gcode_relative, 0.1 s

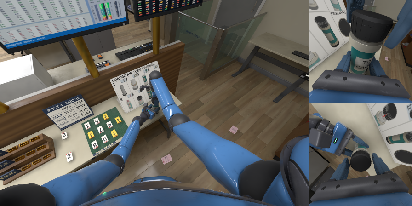R 652 -59 154, 0 0 -100, 99 10 0, 69. L 656 -62 62, 73 -60 -33, -64 -77 0, 52. Base. Camera 102 -6 848, 60 -5 -80, -9 -100 0

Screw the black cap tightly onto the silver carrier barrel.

T1 G91 G1 X-0.4 Y-0.8 Z-0.3 A0.0 B-0.1 C11.9 S68.5
T2 G91 G1 X0.0 Y0.0 Z0.0 A0.0 B0.0 C0.0 S41.5
